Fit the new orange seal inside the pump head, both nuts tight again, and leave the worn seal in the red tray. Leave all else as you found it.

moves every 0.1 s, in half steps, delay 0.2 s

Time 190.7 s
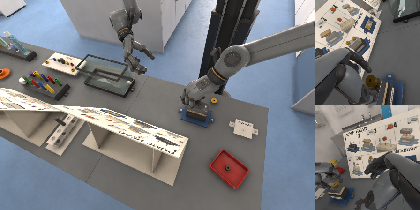C557 R478611372576555466458501409062t517507624i527586624m506586624r487540566e449516467 L521630337500600500595500532026t517483623i526425625m506456574r487459566e622538338

hold
L500500500
hold
L500500500500498500500e496496494
L500500500500492500500e498502500
L500500498500482500500
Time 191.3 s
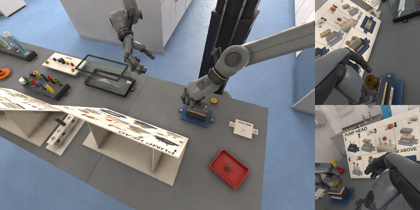C557 R478611372576555466458501409062t517507624i527586624m506586624r487540566e449516467 L521630337500600500595500532026t517483623i526425625m506456574r487459566e622538338

L500500502500470500500
L500500502500462500500
L502500502500458500500
L502500500498458498500t500496500i500504500
L500500502498458498500t500491500i499510500
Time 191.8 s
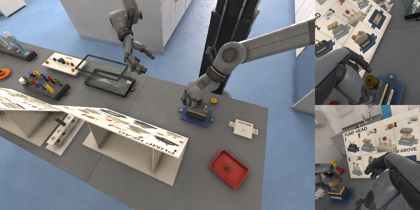C557 R478611372576555466458501409062t517507624i527586624m506586624r487540566e449517467 L521630337500600501584500554026t517483623i526425625m506456574r487459566e623544345

L500500502498462500500t500489500i499512500e488524529
L500500502500472500500t500496500i500502500
L500500500500486500500t501495499i500506498m500500499r500500499
L502502500500502500500t502487497i499514495m500500497r500500497
L502500500500516500500t502480494i498521492
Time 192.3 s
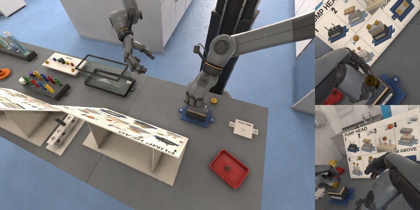C557 R478611372576555466458501409062t517507624i527586624m506586624r487540566e449517467 L521630337500600500563500578013t517474623i525433625m506456574r487459566e621550351

L500500498500530500500m500500497r500500497
L500500498500540500500t501480493i498521492m500500497r500500497
L502500498500542500500m500500497
L502500498500544500500m500500497r500500497
L500500498500544500500m500500497e497464458
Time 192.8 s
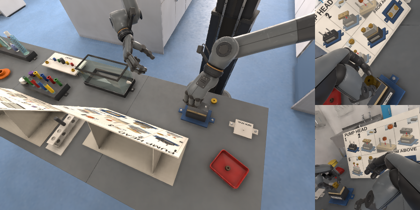C557 R478611372576555466458501409062t517507624i527586624m506586624r487540566e449517467 L521630337500600500576500565009t517472623i525436624m506456570r487459562e622547347

L500500498500540500500m500500497r500499497
L500500500502530500500
L502500498500518500500m500499497r500499498
L502500494500508500500
L502500494500504500500
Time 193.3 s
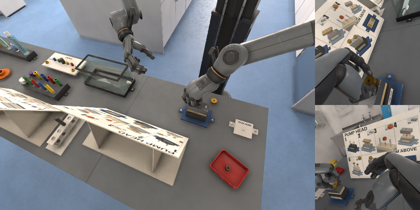C557 R478611372576555466458501409062t517507624i527586624m506586624r487540566e449517467 L521631337500600500594500535009t517471623i525437624m506456566r487459558e622539339

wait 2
Lt500488497i499512496r500499500
Lt500498500i500502500r500499500
Lt500501500i500499500r500501500
Lt500501500i500499500r500501500
Lt499501500i500499500
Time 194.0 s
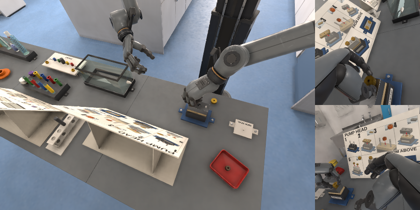C557 R478611372576555466458501409062t517507624i527586624m506586624r487540566e449516467 L521630337500600500595500532011t518472623i525436624m506455563r486457557e622538338

Lt499502500i500498500
Lt499508500i501492500m500501503r500501503
Li501491500m500500506r500501505
Li501494500m500500506r500501505
Lm500500506r500501506
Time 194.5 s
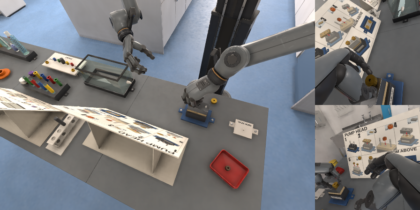C557 R478611372576555466458501409062t517507624i527586624m506586624r487540566e449516467 L521631336500600500595500532017t517477623i526431625m506456564r487459558e622538337

L500496502m500500505r500500505
L500486502m500500504
L502480504500496500500
L509478507500488500500
L517484511500480500500
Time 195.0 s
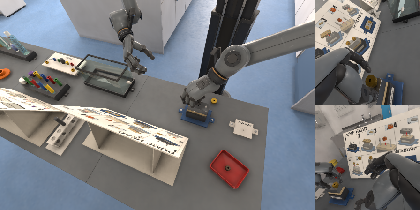C557 R478611372576555466458501409062t517507624i527586624m506586624r487540566e449516467 L521629337500600500595500532025t517482623i526425625m506456573r487460566e622538337

L525492514500470500500
L533500518500462500500
L535502518500460500500e527524538
L535504516500460500500e523520537
L533504516498462500500m500500501e519522539
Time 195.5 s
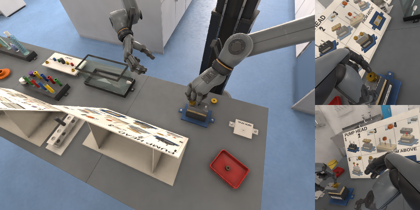C557 R478611372576555466458502409062t517507624i527586624m506586624r487540566e449516467 L526626340500600500586500552026t517482623i526425625m506456574r487460566e629541343

L533504518498462498500e517522541
L533504518500460498500e515522539
L533504516500460500500
L533504518498462500500
L533506516498462498500
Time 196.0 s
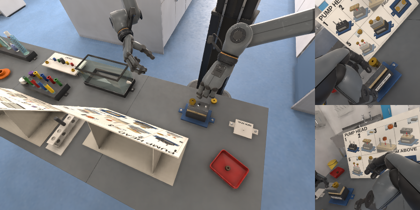C557 R478611372576555466459502409062t517507624i527586624m506586624r487540566e449517467 L535627344500600500561500579026t517482623i526425625m506456575r487460566e634546353

L531512516500460498500
L525518514500460500500
L521524513500462500500e488520537
L521528511500462498500e482518533
L521530509500460498500e480520537
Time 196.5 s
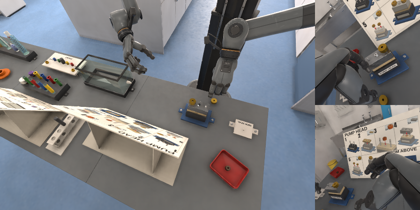C557 R478611372576555466458501409062t517507624i527586624m506586624r487540566e449517467 L543629348500600500528500596026t517482623i526425625m506456575r487460566e636552365

L519530509498462500500e481520537
L519536511498466500500e478518536
L515540509500472498500e476514528
L508542505500482498500e477512516
L504534502
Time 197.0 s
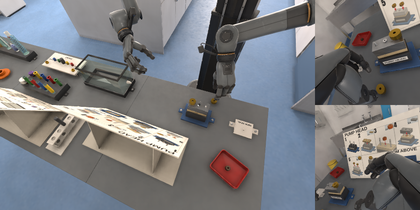C557 R478611372576555466458502409062t517507624i527586624m506586624r487540566e449517467 L548638351500600500493500600026t517482623i526425625m506456575r487460566e631557374

L502518500
hold
L498500500
hold
L500504500
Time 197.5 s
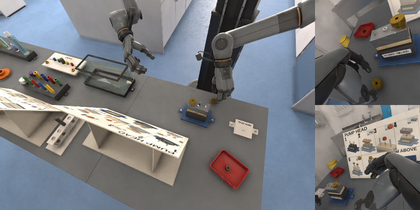C557 R478611372576555466458502409062t517507624i527586624m506586624r487540566e449517467 L550645351501600500485500599026t517482623i526425625m506456575r487460566e628558377

L500512498
L500522498
L500530500
L500530500
L500522500
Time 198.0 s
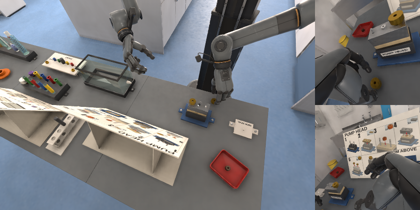C557 R478611372576555466458501409062t517507624i527586624m506586624r487540566e449517467 L550648351500600500486500599026t517482623i526425625m506456575r487460566e625559377

L500512500
L500506500
hold
hold
Lt500496500i500503500
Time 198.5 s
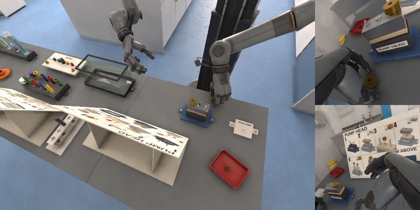C557 R478611372576555466458501409062t517507624i527586624m506586624r487540566e449517467 L549653351500600500486500599026t517482623i526425625m506456575r487460566e624560377

Lt500491500i499509500
Lt500489500i499511500
Lt501500500i500501500
Lt501493499i500507498m500500498r500500499
Lt502485496i499515495m500500497r500500497
Lt502477493i498522492m500500497
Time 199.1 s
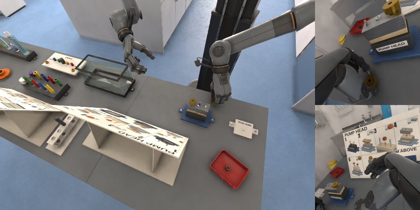C557 R478611372576555466458501409062t517507624i527586624m506586624r487540566e449517467 L549653351500600500486500599014t517475623i525433625m506456575r487460566e624560377

Li498520493m500500497r500500497
Lm500500497r500500497
Lt505485496i499515495m500500497r500500497
Lt505492499i499508498m500500497r500500497
Li499507498m500500497r500500497
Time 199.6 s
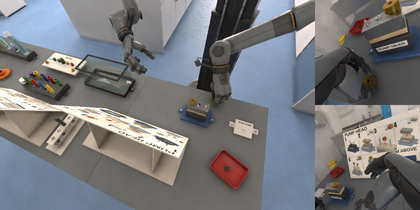C557 R478611372576555466458501409062t517507624i527586624m506586624r487540566e449517467 L549653351500600500486500599009t514471622i525436624m506456570r487459562e624560377

Lt504492498m500500497
L500498500m500500497r500499498
L500494500
L500484500m500499498r500499499
L500470500
